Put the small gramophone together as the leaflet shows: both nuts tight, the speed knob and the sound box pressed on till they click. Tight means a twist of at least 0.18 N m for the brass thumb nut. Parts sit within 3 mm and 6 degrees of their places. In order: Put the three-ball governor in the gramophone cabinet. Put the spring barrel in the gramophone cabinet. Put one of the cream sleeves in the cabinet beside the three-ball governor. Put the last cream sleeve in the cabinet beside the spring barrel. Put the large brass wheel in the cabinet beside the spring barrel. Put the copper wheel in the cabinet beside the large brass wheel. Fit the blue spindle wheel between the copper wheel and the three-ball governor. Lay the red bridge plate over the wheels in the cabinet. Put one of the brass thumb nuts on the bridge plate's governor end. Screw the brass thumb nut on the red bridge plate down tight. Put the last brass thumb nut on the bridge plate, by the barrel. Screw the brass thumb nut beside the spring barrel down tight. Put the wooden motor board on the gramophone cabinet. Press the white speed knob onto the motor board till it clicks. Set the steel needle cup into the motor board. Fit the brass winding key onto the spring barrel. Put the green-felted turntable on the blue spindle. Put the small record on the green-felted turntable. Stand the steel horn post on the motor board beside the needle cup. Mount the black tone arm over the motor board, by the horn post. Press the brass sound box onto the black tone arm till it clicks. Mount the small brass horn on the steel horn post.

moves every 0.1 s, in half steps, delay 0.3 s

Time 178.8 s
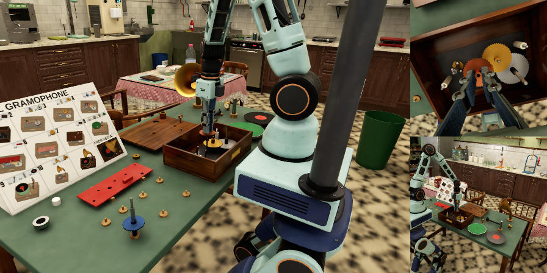C525 R510598487501600500553499585014e528462432

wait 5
R499500502
R498500504
hold
hold
hold
hold
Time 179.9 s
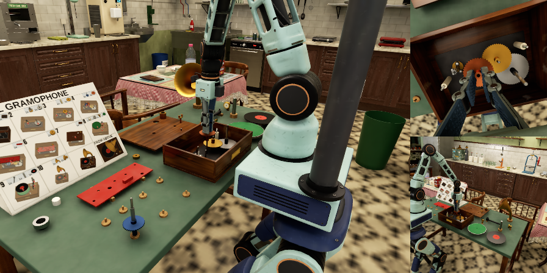C525 R510598487501600500553499585014e527463432

R500502500
hold
R500504500
R501504498
R503504499
R500502500
R500506500
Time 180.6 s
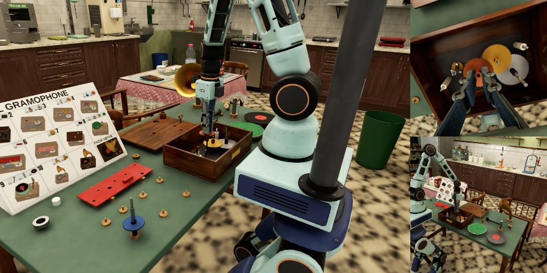C525 R510599487501600500553499585014e527463433

R499508502
R499510502
R500510500
R500510500
R500508500
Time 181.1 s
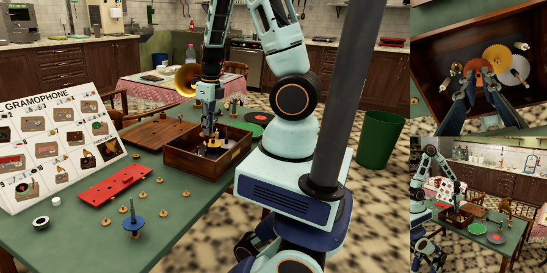C525 R510601487501600500553499585014e526464434

R500508500
R500510500
R500510500
R500510500
R500510500
